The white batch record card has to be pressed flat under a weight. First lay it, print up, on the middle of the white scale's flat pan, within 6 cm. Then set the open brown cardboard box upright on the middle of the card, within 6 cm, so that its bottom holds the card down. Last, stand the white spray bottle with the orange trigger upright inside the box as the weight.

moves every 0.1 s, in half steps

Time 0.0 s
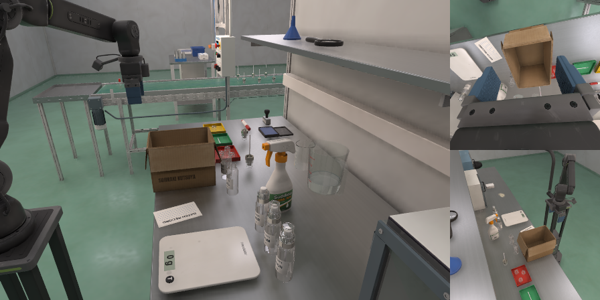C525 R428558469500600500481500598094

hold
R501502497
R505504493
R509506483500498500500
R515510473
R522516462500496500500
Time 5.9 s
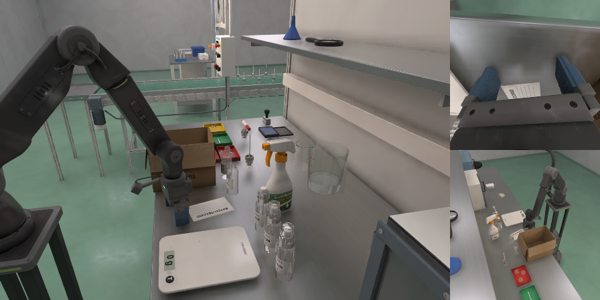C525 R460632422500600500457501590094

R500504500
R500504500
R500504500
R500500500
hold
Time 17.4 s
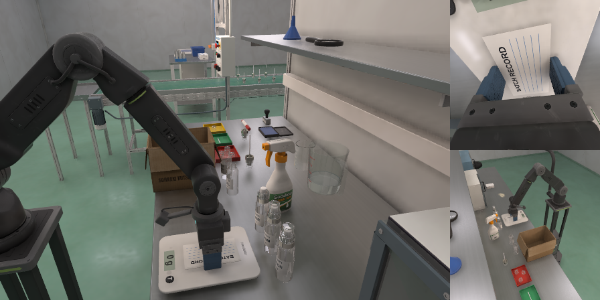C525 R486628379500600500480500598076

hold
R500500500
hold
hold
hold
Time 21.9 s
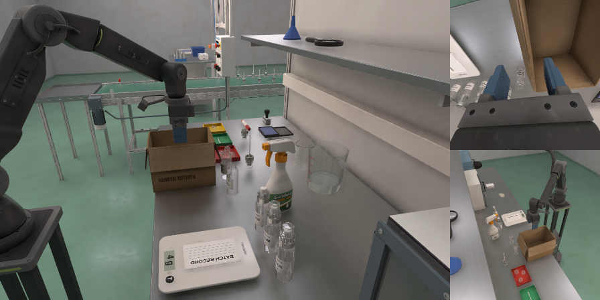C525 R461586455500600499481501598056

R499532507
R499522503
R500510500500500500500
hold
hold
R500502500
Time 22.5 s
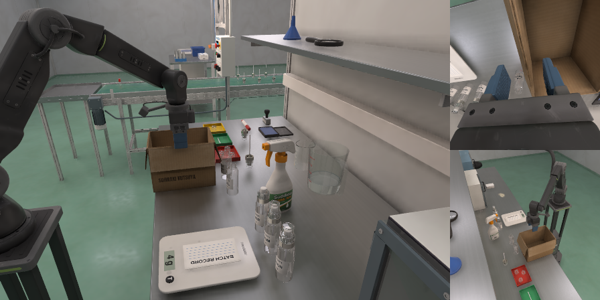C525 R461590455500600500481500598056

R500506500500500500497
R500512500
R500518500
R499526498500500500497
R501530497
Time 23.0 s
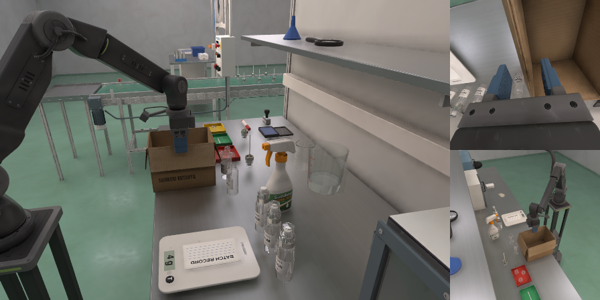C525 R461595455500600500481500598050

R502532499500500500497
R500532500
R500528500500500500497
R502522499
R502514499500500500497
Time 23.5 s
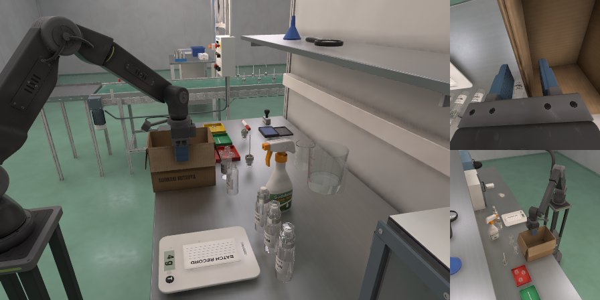C525 R461602455500600500481500598041

R500508500
R500504500500500500497
hold
R500500500500500500497
hold
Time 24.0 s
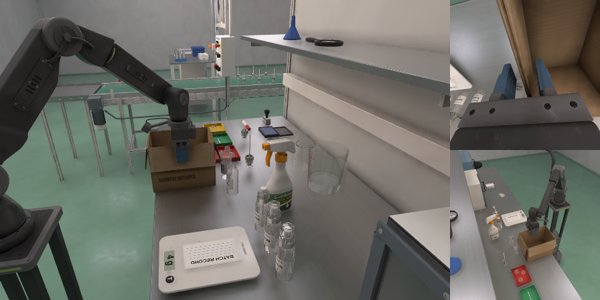C525 R461603455500600500481500598035

hold
R500500500500500500495
hold
R500500500500500500495
hold
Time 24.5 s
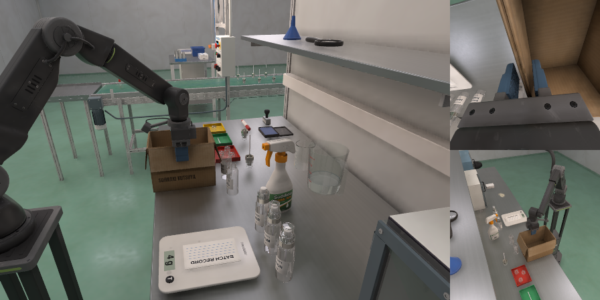C525 R461603455500600500481500598025

R500500500500500500495
hold
R500500500500500500495
hold
R500500500500500500495
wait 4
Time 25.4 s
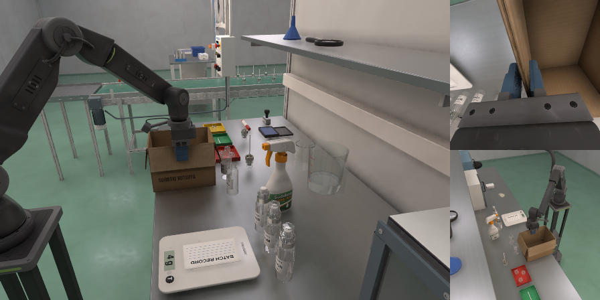C525 R461603455500600500481500598017

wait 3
R500496500
R500492500
R500484500
R500478500
R499470498
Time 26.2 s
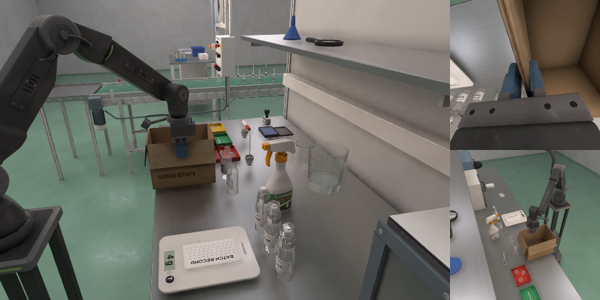C525 R461599455500600500481500598017

R496464497
R493460495
R493462495
R492468493
R494474494
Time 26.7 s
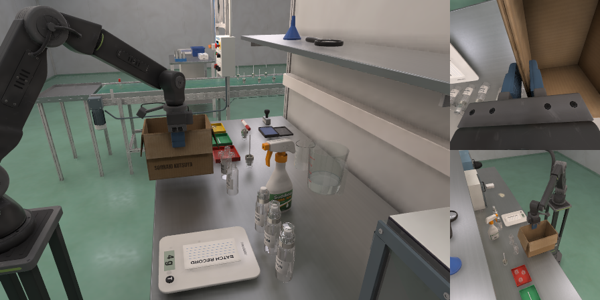C525 R459590454500600500481500598017

R495482496
R499490498
R500496500
R500498500
hold
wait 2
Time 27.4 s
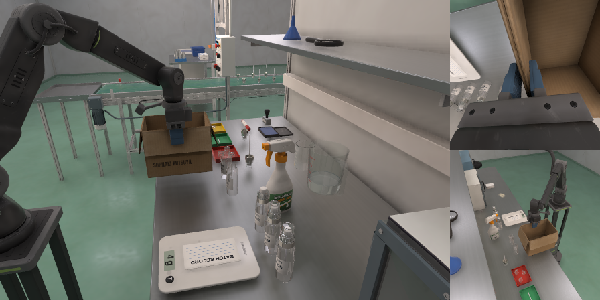C525 R459588453500600500481500598017

R498498497
R496498493
R492496486
R488494482
R483492473502502499500
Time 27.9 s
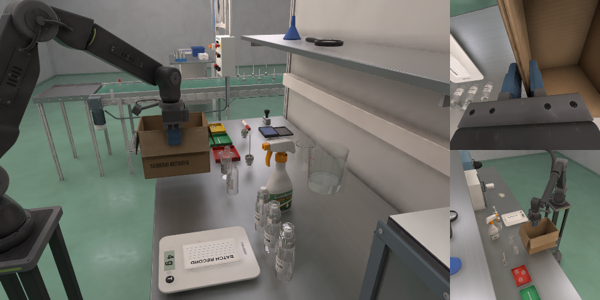C525 R457587450500600500481500598017

R480490468500506500500
R478490460500516500500
R474490457500526500500
R473488456500532500500
R473486456501532502500
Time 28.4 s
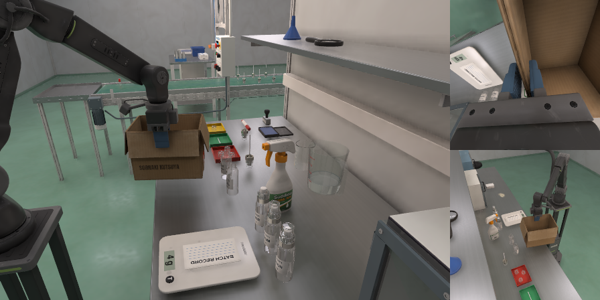C525 R451585439500600500501500600017

R476488454501532502500
R478490453500532500500
R483490452500532500500
R488492450500532500500
R494494448500532500500
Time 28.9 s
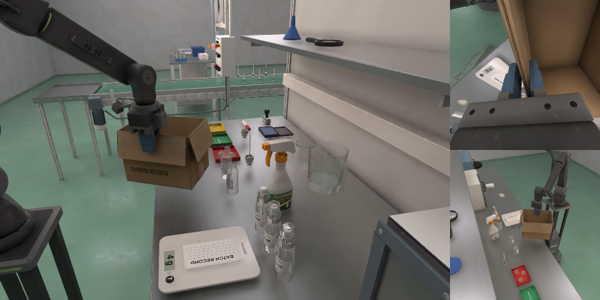C525 R446582428500600501527499596017

R497496446500532500500
R503498448500532500500
R507500448500532500500
R515500448500532500500
R518502451500532500500
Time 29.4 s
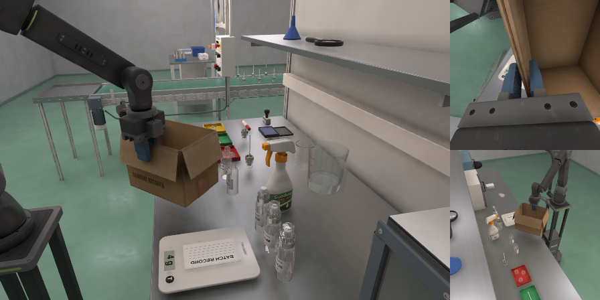C525 R448582412500600501556500583017

R521504452500532500500
R524504452500532500500
R525504454500532500500
R525506454499532498500
R525506454499530498500
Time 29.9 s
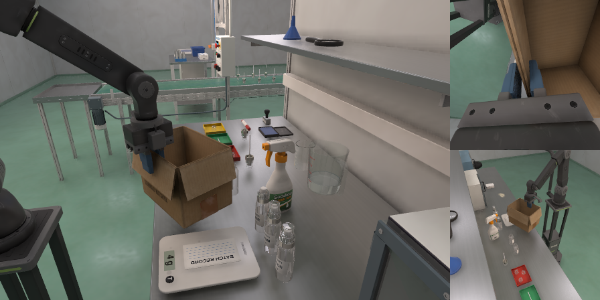C525 R454584400500600500578500563017

R524504452500530500500
R525504454500532500500
R525504454500532500500
R525504454500532500500
R524504452499532498500
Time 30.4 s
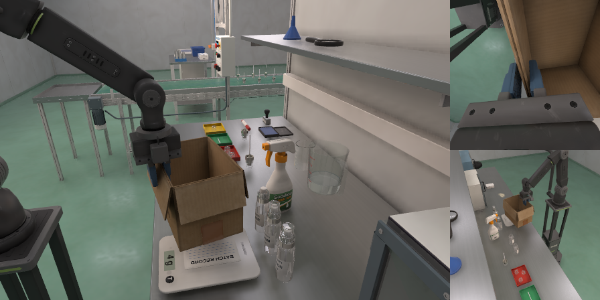C525 R460585388500600501593500537017

R524504452499532498500
R524504452500530500500
R525508454500520500500
R522514458499510498500
R518526471
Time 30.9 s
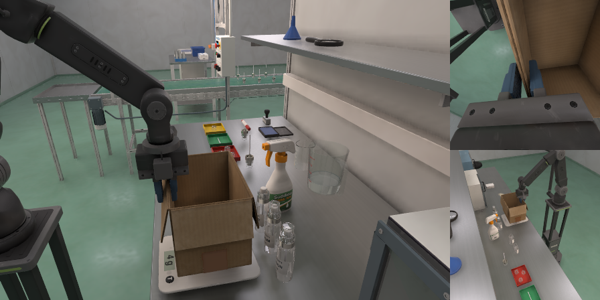C525 R466587376500600500598500519017

R512534484
R506534494
R502528499
R501520502500500500500
R501512502
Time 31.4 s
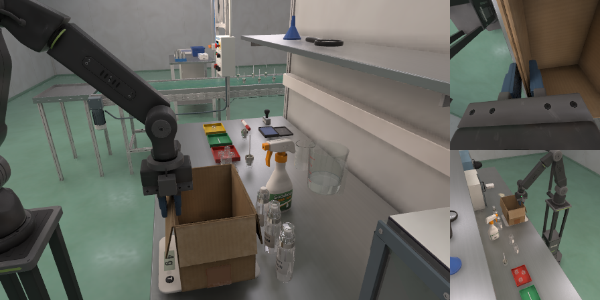C525 R468595375500600500598500519017

hold
R500500500
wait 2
R500502500
R499504498
R499506498
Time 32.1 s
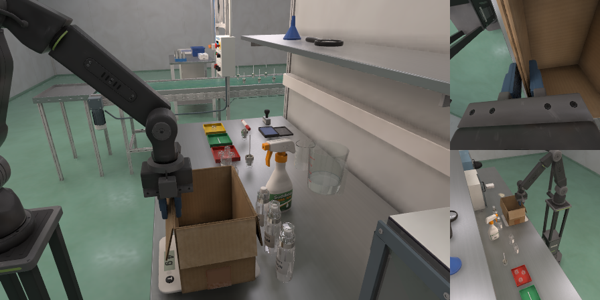C525 R468596375500600500598500519017

R500508500
R500506500
R500504500
R500504500
R500504500
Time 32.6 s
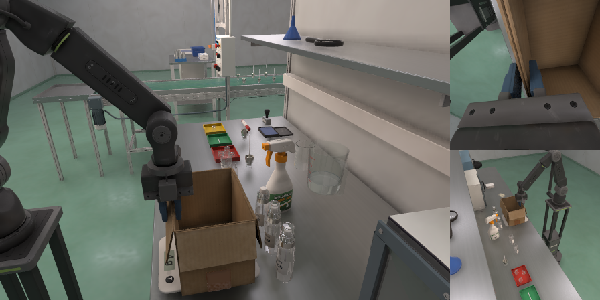C525 R467597375500600500598500519017

hold
R500502500
R500504500
R500504500
R500500500
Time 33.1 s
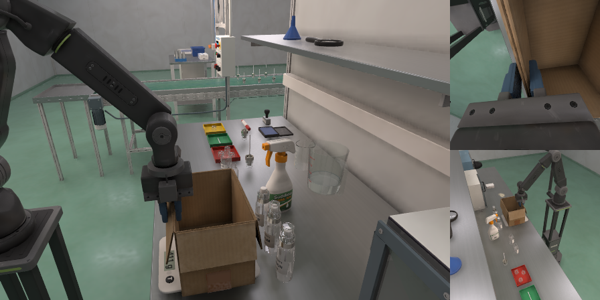C525 R467598375500600500598500519017

hold
hold
hold
hold
hold
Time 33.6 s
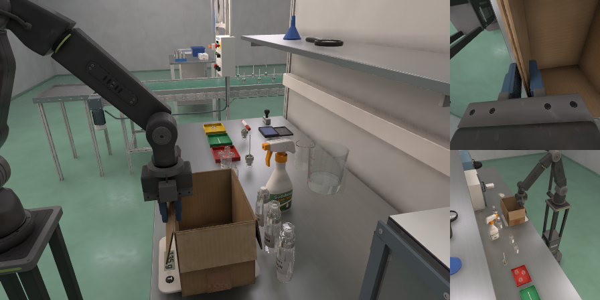C525 R467598375500600500598500519017

R500500500500500500525
hold
hold
hold
hold
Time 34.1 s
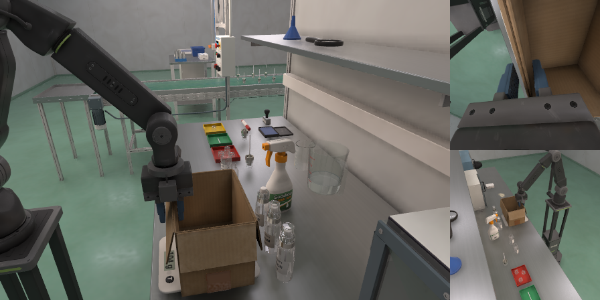C525 R467598375500600500598500519031

hold
hold
hold
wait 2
R501496502
R501490502
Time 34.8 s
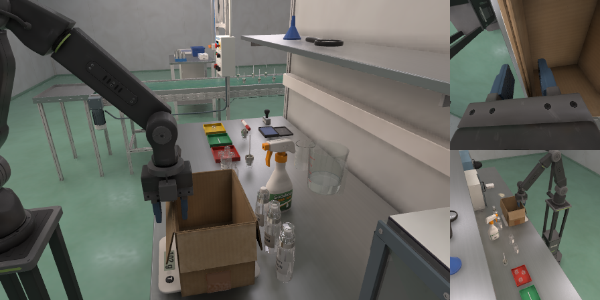C525 R468597375500600500598500519042

R500480500
R500472500
R502464499
R503456501
R503448501499496498500
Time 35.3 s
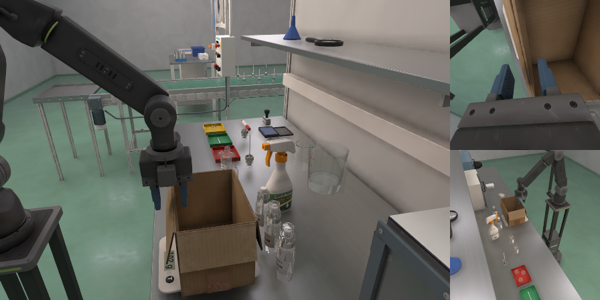C525 R468588375500600500598500520042

R502444503499490498500
R509444509497478495500
R518448515496468493500
R525456525495462491500
R535464533495462491503
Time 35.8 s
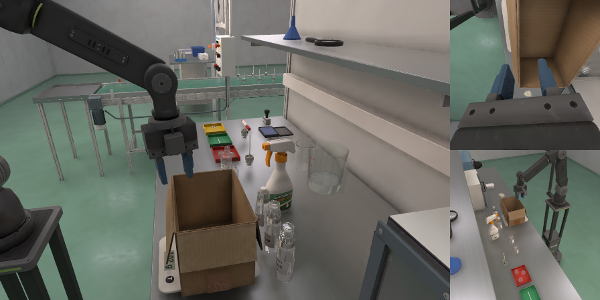C525 R472575379507600498590495543042

R539472538495462491500
R540480539495462491505
R541484541495462491500
R542484543497462490504
R541484541497462490500
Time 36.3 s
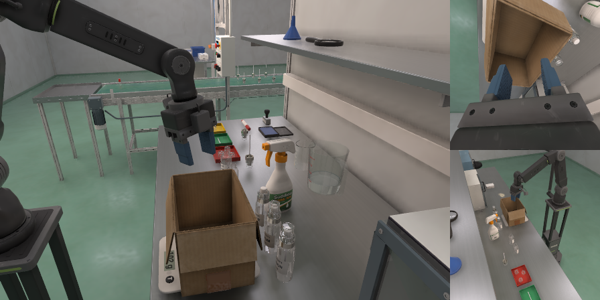C525 R483570390515599497569491572050

R541482541495462491500
R541482541495462491500
R541482541497462490505
R541482541497462490500
R542482543495462491503
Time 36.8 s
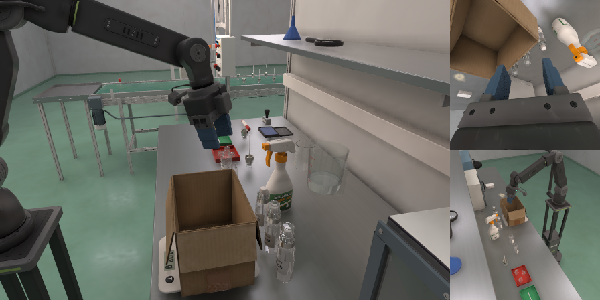C525 R494565401524597500540490591058

R544484542495462491500
R543488540495462491500
R545492539497462490500
R546496541497462490504
R548500537495462491500
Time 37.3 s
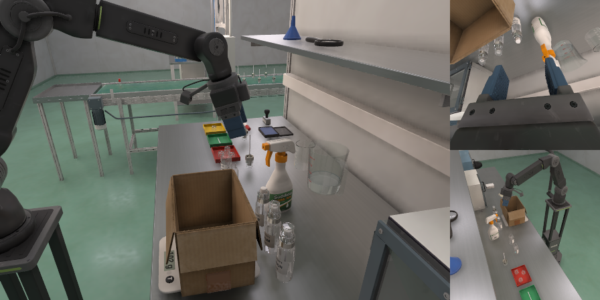C525 R506562411530595506505493600062

R550504536495462491500
R551508533497462490500
R552510531497462490500
R548510528496464493500
R542510527496468493500
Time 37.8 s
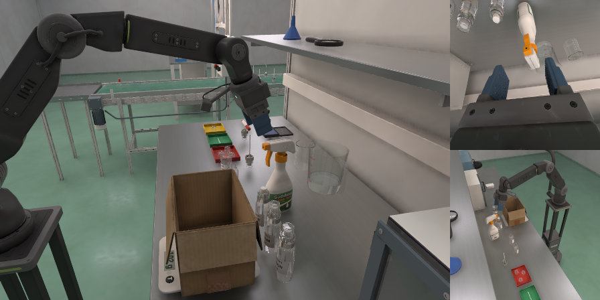C525 R519564420534593513471497596062

R535508522498474492500
R528506517499478494500
R519504510498486497500
R510502506499492498500
R505500504
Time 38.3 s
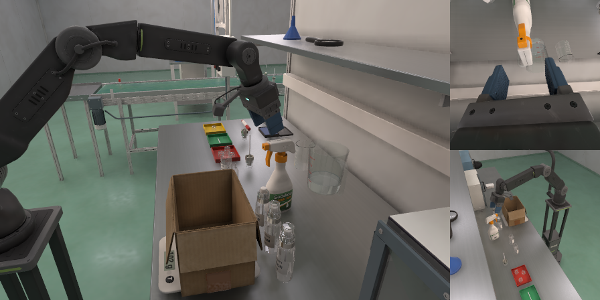C525 R524566423535592516458500591062

R501502502500498500500
hold
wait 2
R503502501
R505506502
R509514504
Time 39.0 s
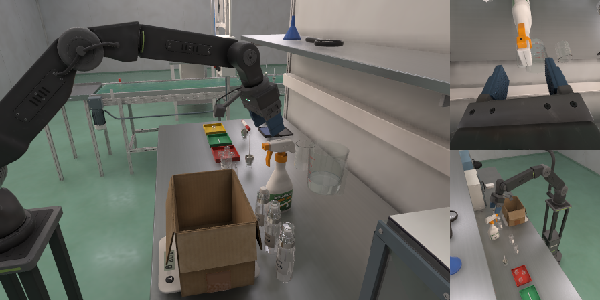C525 R525567423535592517457500590062

R515520506500500500495
R519528510
R525534511500502500500
R528540514
R528544514
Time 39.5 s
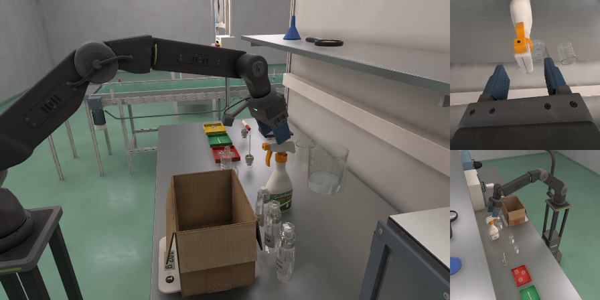C525 R530574426535592516458500591057

R525544511500500500495
R521540509
R516534507502500499495
R513528507
R509520504
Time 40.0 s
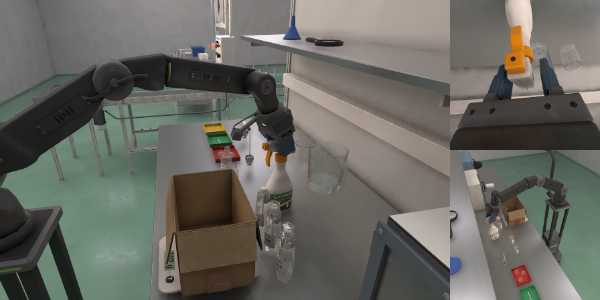C525 R535584428535592517458500591047

R505514502
hold
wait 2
R500500500500500500460
R500500500500500500460
R500500500500500500460
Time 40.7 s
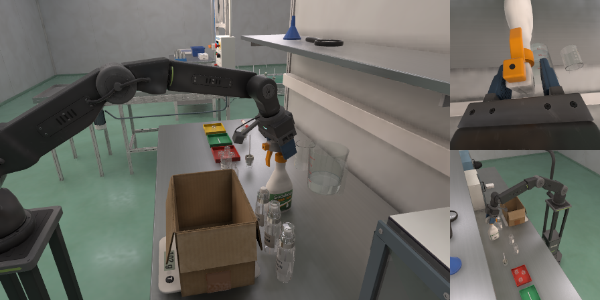C525 R536586428535592517458500591047

hold
R500500500498500501460
R500500500498500501466
R498502501500500500500
hold
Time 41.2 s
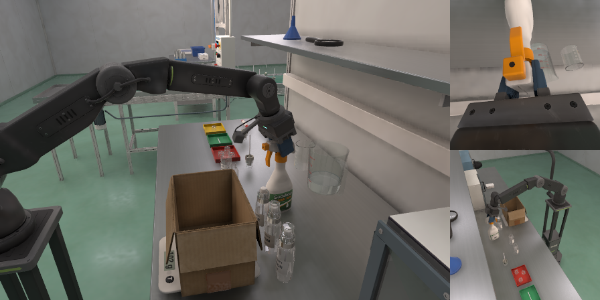C525 R536585428535592516458500591024

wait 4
R500498500
R500492500
R500480500
R500464500
R500446500
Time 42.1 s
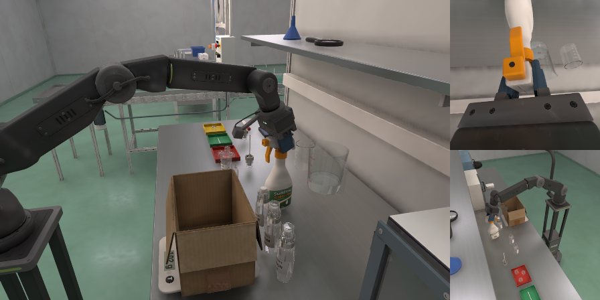C525 R535581428535592516458500591024

R495436498
R485432497
R476432498
R471434498
R470434496
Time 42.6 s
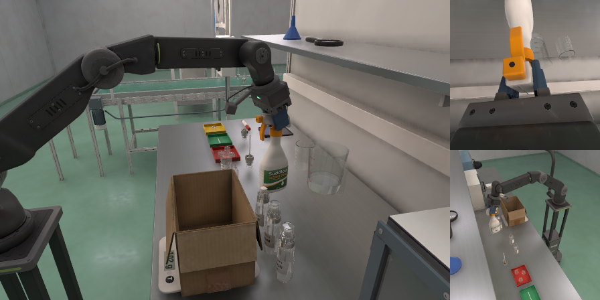C525 R530565428535592516458500591024

R470436496
R469434497
R471440498
R473444497
R478456498
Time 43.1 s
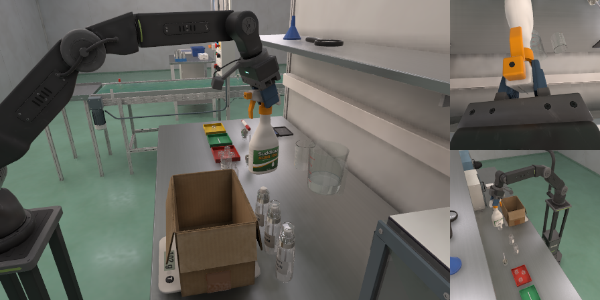C525 R523550427535592516458500591024

R483464498
R489476497
R492484498
hold
R498494501
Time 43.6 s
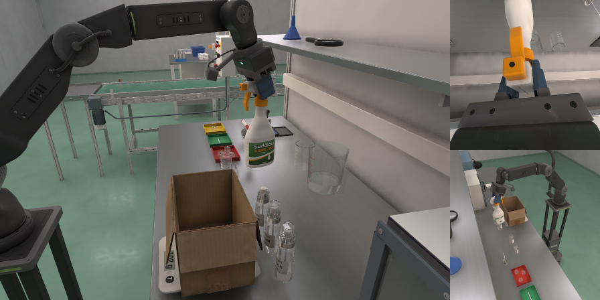C525 R521546427535592516458500591024

hold
hold
hold
R496494497
R493488495
R488480491
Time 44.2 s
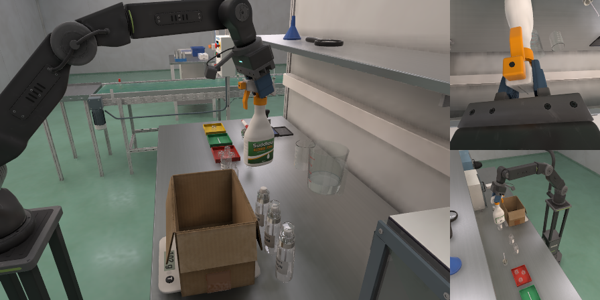C525 R520545426535592516458500591024

R482472489
R475462484
R469456478500502500500
R464456468500506500500
R460460461500508500500
